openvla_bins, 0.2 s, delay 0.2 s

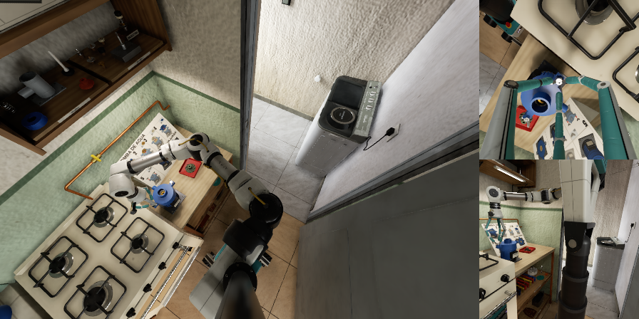R -487 241 1001, -1 45 89, -93 -33 16, 32, tips 0 -22 199, 19 11 200, -20 11 200. Base. Camera 1986, 0 -46 -89

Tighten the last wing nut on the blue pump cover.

128 130 132 128 128 128 47 128 128 128 128 128 128 128 128 128 128 128 128
